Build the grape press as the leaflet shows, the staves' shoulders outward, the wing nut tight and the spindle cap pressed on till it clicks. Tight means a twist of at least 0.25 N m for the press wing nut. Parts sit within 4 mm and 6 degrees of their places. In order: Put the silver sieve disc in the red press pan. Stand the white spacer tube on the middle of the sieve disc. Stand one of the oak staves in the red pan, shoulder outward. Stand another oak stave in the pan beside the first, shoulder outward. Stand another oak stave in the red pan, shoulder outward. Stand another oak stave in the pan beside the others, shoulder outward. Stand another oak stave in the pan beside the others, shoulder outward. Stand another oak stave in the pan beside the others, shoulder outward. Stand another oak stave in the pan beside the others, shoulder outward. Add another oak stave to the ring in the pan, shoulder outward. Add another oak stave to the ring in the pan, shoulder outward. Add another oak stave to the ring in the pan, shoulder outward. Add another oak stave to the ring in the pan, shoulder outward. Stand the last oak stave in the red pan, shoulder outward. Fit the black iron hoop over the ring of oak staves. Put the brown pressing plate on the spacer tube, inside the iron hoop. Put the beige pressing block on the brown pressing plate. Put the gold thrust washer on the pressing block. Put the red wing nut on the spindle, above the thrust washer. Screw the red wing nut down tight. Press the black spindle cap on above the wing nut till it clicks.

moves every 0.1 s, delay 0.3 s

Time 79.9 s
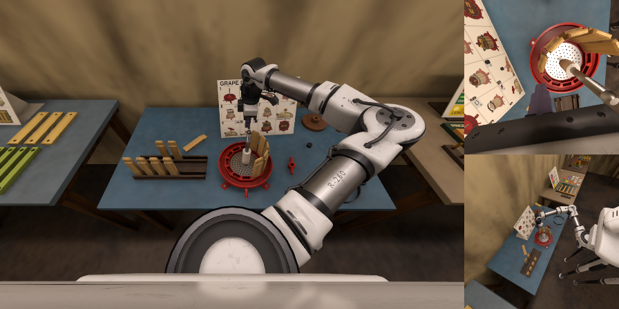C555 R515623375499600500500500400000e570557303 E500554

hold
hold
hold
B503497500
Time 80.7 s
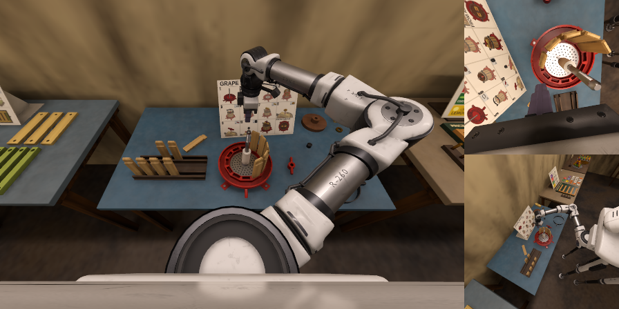C554 R515616375500600501500501400000e569554303 E500554

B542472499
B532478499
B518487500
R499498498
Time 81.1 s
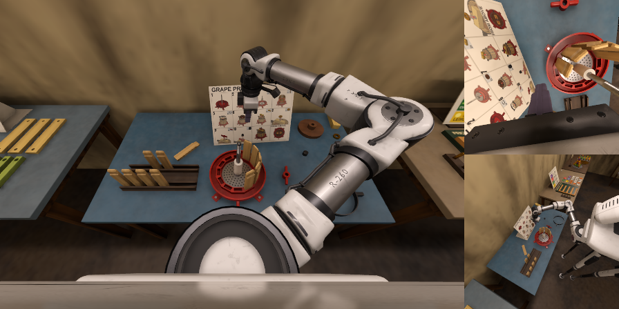C555 R515616375499600500500500400000e569553302 E500554

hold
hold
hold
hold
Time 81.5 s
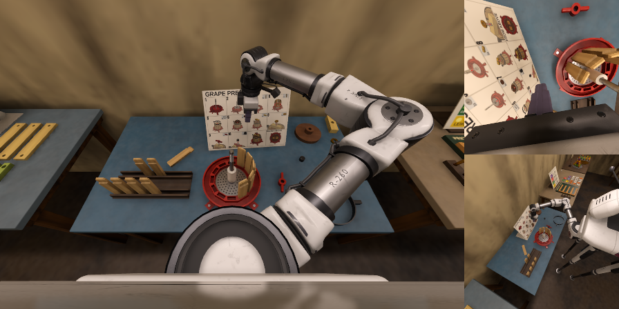C555 R515616375499600500500500400000e569554302 E500554

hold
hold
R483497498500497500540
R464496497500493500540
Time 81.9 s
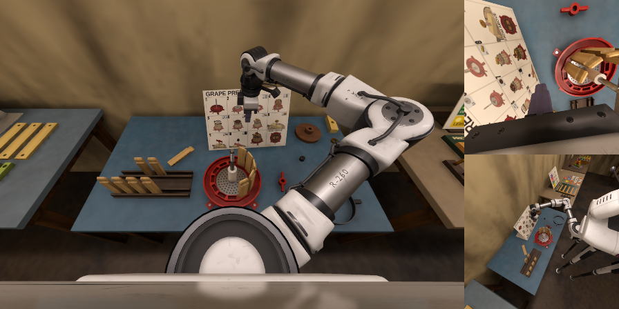C555 R515616375499600500500500400000e569553302 E500554

R445501495500487500540
R436510493500484500540
R431520491500482500538
R431525490500481500500
